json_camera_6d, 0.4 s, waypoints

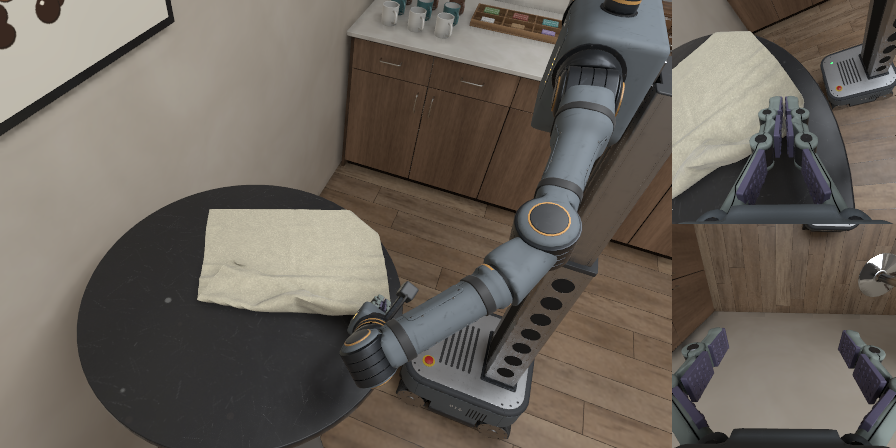R 344 -660 1321, -5 68 73, -38 66 -65, 106. L 85 152 902, 17 -17 97, 81 59 -4, 2. Camera 1908, 5 -68 -73
{"right": {"position": [0.344, -0.660, 1.321], "rotation": [0.925, 0.306, -0.224, -0.376, 0.662, -0.648], "gripper": 0.106}, "left": {"position": [0.085, 0.152, 0.902], "rotation": [0.563, -0.793, -0.234, 0.809, 0.586, -0.040], "gripper": 0.002}}

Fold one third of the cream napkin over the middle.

{"right": {"position": [0.344, -0.660, 1.320], "rotation": [0.925, 0.307, -0.223, -0.376, 0.662, -0.649], "gripper": 0.106}, "left": {"position": [0.096, 0.193, 0.889], "rotation": [0.618, -0.771, -0.153, 0.786, 0.601, 0.146], "gripper": 0.003}}
